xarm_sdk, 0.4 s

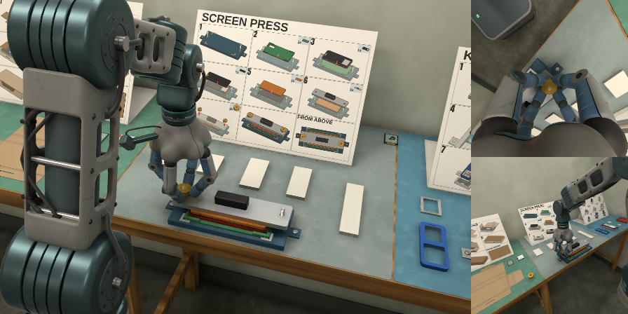R 540 179 58, 0 0 -100, 97 26 0, 25, tips 0 -22 156, 21 0 157, 0 22 156, -22 0 157. Camera 21 -275 647, 67 43 -60, 55 -83 2
arm.set_servo_cartesian([540.3, 179.0, 58.3, -180.0, -0.1, 105.1])
arm.set_gripper_position(130)
arm.move_thumb(0.0, -22.1, 156.3)
arm.move_index(21.5, 0.0, 156.6)
arm.move_middle(0.0, 21.5, 156.4)
arm.move_ring(-22.0, 0.0, 156.6)

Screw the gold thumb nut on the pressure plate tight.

arm.set_servo_cartesian([539.7, 178.4, 59.0, -179.9, -0.1, 62.7])
arm.set_gripper_position(52)
arm.move_thumb(0.0, -17.2, 154.3)
arm.move_index(11.4, 0.0, 152.2)
arm.move_middle(0.0, 11.7, 152.2)
arm.move_ring(-12.4, 0.0, 152.5)
